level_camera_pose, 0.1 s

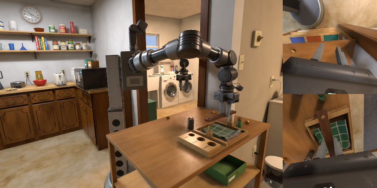R 433 300 796, 0 100 1, 48 1 -88, 23. L 334 246 1256, 0 100 0, 96 0 28, 38. Base. Camera 1273, -1 21 98, 100 4 0
R608575449500600501548501412023 L583562564500600500596500528038 B500500500

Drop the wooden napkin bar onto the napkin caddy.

R607578447500600500555500417000 L584562564
